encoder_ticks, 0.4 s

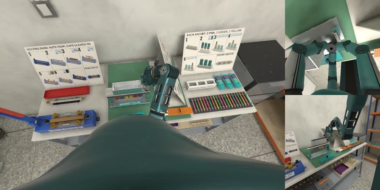R joints 26 18 105 43 -95 135, 498 -90 164, 9 14 -99, -80 -58 -16, 16, tips 0 -21 151, 14 8 150, -11 6 149. Torso joints 748. Base. Head -7 62. Camera 93 -9 823, 47 -6 -88, -12 -99 0
2338,2254,3238,2541,969,3582,16,0,-21,151,14,8,150,-11,6,149,748,0,0,2048,1969,2753

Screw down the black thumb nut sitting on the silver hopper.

2308,2209,3309,2421,1063,3740,16,0,-22,151,15,8,150,-12,6,149,748,0,0,2048,1969,2753
